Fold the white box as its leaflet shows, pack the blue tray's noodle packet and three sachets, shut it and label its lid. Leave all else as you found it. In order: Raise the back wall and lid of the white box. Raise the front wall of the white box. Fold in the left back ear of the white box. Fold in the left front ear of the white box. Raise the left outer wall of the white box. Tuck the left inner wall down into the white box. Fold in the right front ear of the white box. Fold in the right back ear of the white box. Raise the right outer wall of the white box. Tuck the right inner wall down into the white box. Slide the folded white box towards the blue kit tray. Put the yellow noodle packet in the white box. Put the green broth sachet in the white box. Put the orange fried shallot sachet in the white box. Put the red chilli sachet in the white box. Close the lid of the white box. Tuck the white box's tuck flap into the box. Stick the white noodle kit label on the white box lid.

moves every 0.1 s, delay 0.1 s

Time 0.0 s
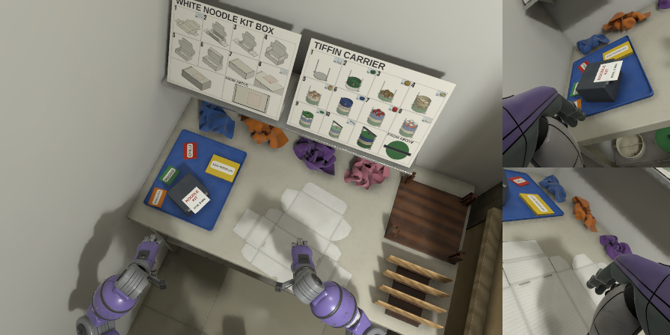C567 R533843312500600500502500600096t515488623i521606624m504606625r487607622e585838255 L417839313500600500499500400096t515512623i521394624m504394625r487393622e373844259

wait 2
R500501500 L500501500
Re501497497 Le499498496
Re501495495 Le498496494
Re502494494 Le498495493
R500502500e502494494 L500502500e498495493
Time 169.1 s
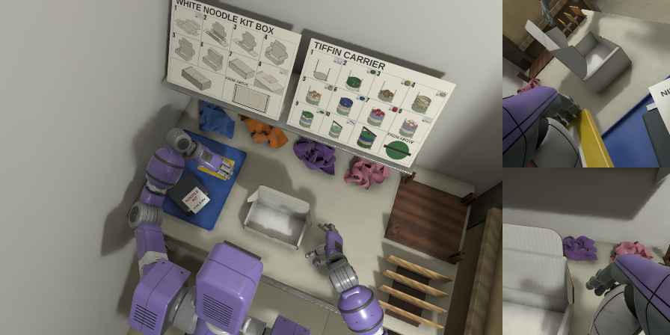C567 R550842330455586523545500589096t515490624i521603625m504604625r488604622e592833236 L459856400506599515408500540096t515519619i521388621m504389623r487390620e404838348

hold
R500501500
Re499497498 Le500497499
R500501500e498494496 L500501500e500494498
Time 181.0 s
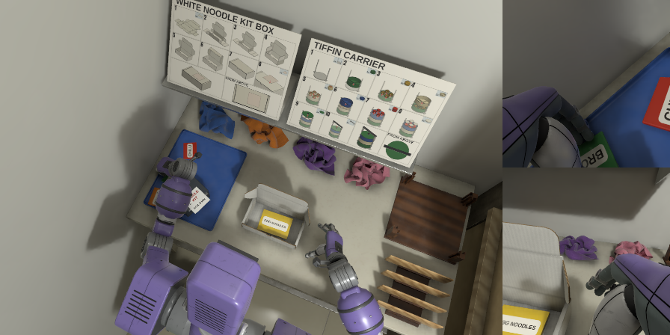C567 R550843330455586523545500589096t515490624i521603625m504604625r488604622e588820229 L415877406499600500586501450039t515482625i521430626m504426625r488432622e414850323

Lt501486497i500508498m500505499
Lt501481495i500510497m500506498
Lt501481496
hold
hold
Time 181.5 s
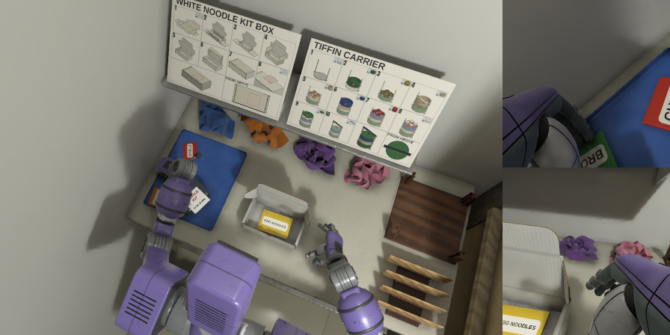C567 R550843330455586523545500589096t515490624i521603625m504604625r488604622e588820229 L415877405499600500586501450038t515481624i521430625m504427625r488434622e414850323

L500498500
L500491500
L500470501
L501451500501500500500e495487515
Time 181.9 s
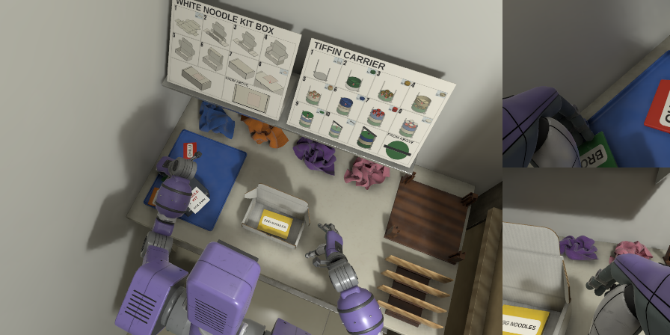C567 R550843330455586523545500589096t515490624i521603625m504604625r488604622e588820229 L415874405499600500586501450038t514481625i521430625m504427625r488434622e414850324

L504446496504505500500
L509452491506511500500
L517473485506519501500
L525490481505527502500
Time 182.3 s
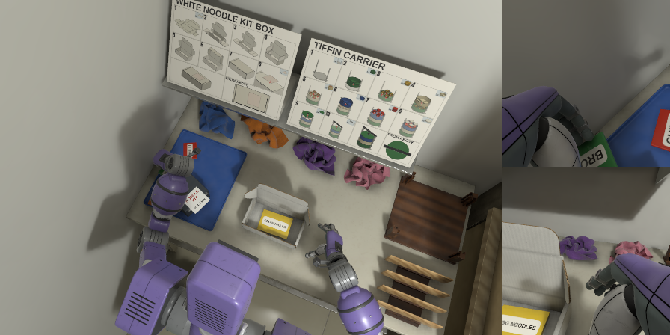C567 R550842330455586523545500589096t515490624i521603625m504604625r488604622e588820229 L418853403499600508580505440038t514481625i521430625m504427625r488434622e411846328

L528499479504531503500
L527499479504531504500
L528500479504531503500e479505479
L529500478504531503500
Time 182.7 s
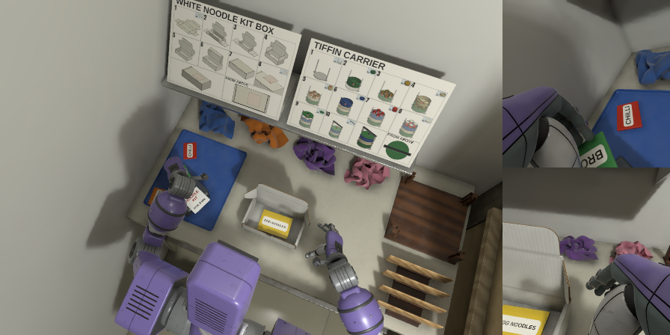C567 R550843330455586523545500589096t515490624i521603625m504604625r488604622e588820229 L430851394499599515544514411038t514481625i521430625m504427625r488434622e404850318

L528500478504531503500
L528500479503532503500
L529500478502531503500
L531500477500532504500
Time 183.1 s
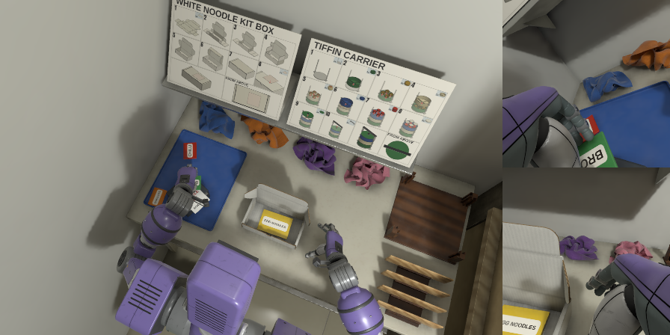C567 R550842330455586523545500589096t515490624i521603625m504604625r488604622e588820229 L443851385502598520498520402038t514481625i521430625m504427625r488434622e395851310

L532501477499532505500
L531501478499531505500
L532501478500531505500
L532500478500531505500
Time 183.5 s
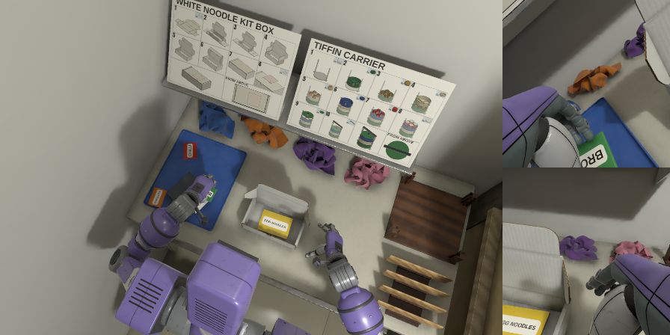C567 R550843330455586523545500589096t515490624i521603625m504604625r488604622e588820229 L457851375503598519452518414038t514481625i521430625m504427625r488434622e390848310

L532500477499532505500
L531501477499531505500
L532501478499531506500
L534501478498531506500
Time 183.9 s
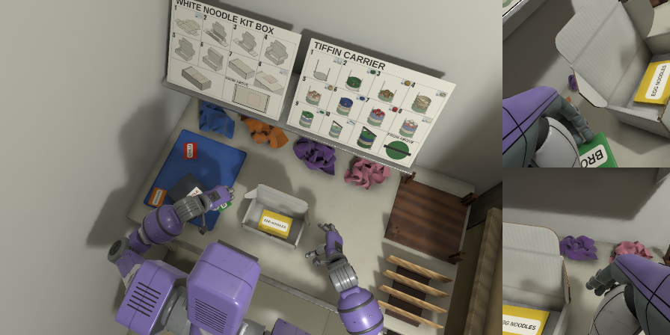C567 R550843330455586523545500589096t515490624i521603625m504604625r488604622e588820229 L471852365502598517417511446038t514481625i521430625m504427625r488434622e390844316

L541501478497527504500
L549502478496523502500
L554503478495520502500
L555503480494517501500
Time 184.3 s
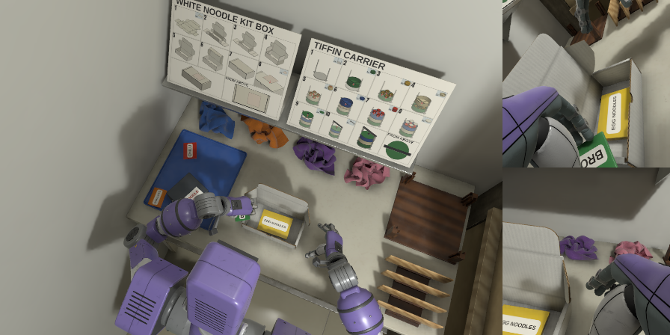C567 R550843330455587523545500589096t515490624i521603625m504604625r488604622e588820229 L490853355502599512402504482038t514481625i521430625m504427625r488434622e402843327

L554502480494516501500
L554504480495516501500e554501508
L553510485495517501500e551499504
L547519492496518501500
